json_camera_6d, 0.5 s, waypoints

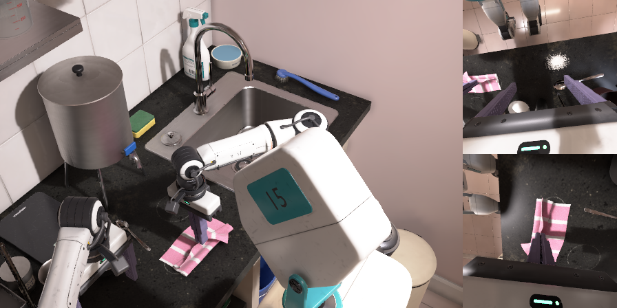R -77 215 1377, 9 75 65, -80 -34 49, 2. L -246 289 1069, 1 72 69, -55 58 -60, 128. Camera 1971, -1 -72 -69
{"right": {"position": [-0.077, 0.215, 1.377], "rotation": [-0.593, 0.566, -0.572, -0.800, -0.340, 0.494], "gripper": 0.002}, "left": {"position": [-0.246, 0.289, 1.069], "rotation": [0.833, 0.375, -0.408, -0.554, 0.581, -0.596], "gripper": 0.128}}

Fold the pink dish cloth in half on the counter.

{"right": {"position": [-0.098, 0.204, 1.388], "rotation": [-0.593, 0.566, -0.572, -0.800, -0.340, 0.494], "gripper": 0.002}, "left": {"position": [-0.246, 0.289, 1.068], "rotation": [0.833, 0.375, -0.408, -0.554, 0.582, -0.596], "gripper": 0.128}}
